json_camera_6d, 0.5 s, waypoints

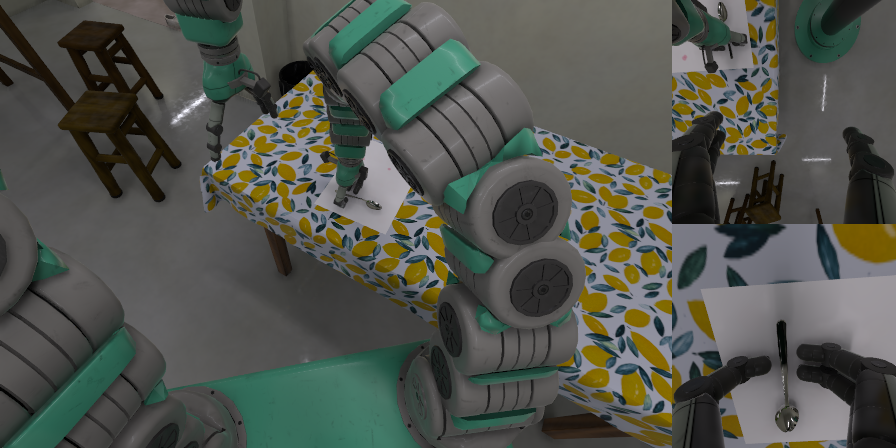R 35 -74 923, 1 55 84, 48 -73 48, 24, tips 0 -21 129, 12 20 130, -12 20 130. L -176 -179 642, 0 55 83, -56 69 -46, 126, tips 0 75 145, 12 -74 147, -12 -74 147. Camera 731, 0 -55 -84
{"right": {"position": [0.035, -0.074, 0.923], "rotation": [-0.876, -0.401, 0.269, 0.483, -0.733, 0.478], "gripper": 0.024, "thumb": [0.000, -0.021, 0.129], "index": [0.012, 0.020, 0.130], "middle": [-0.012, 0.020, 0.130]}, "left": {"position": [-0.176, -0.179, 0.642], "rotation": [0.825, 0.470, -0.313, -0.565, 0.688, -0.455], "gripper": 0.126, "thumb": [0.000, 0.075, 0.145], "index": [0.012, -0.074, 0.147], "middle": [-0.012, -0.074, 0.147]}}

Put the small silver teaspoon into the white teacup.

{"right": {"position": [0.035, -0.075, 0.921], "rotation": [-0.876, -0.406, 0.262, 0.483, -0.732, 0.481], "gripper": 0.014, "thumb": [0.000, -0.016, 0.129], "index": [0.012, 0.015, 0.130], "middle": [-0.012, 0.014, 0.130]}, "left": {"position": [-0.176, -0.179, 0.642], "rotation": [0.825, 0.470, -0.314, -0.565, 0.688, -0.455], "gripper": 0.126, "thumb": [0.000, 0.075, 0.145], "index": [0.012, -0.074, 0.147], "middle": [-0.012, -0.074, 0.147]}}
